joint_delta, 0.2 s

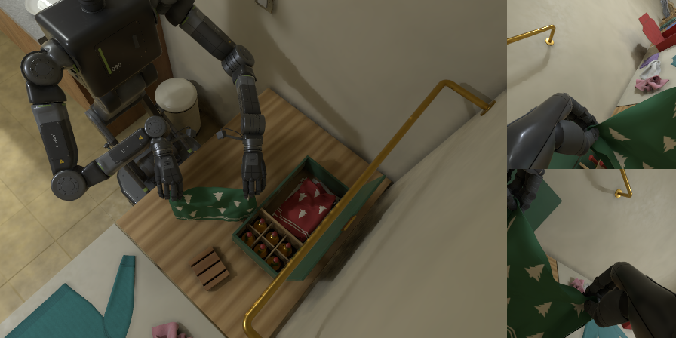R joints 47 31 -70 121 -16 -114 74, 466 -180 1010, 38 -37 -85, 80 -33 50, 0, tips 15 43 122, 23 53 126, 4 51 125, -12 43 119, -27 49 109. L joints 52 20 -51 77 58 -33 -11, 625 -14 1011, 37 -37 -85, -58 63 -52, 0, tips 17 -47 121, 21 -58 127, 4 -50 125, -12 -48 119, -27 -49 110. Torso joints 380. Base. Camera 849 -337 2052, -23 35 -91, 74 67 7

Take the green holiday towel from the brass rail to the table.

R492502500501498504506500t504527485i496479490m501489494r500500500l500500500 L498501496500503500494500t502475486i499526489m501508496r500500500l500500500 B500500500
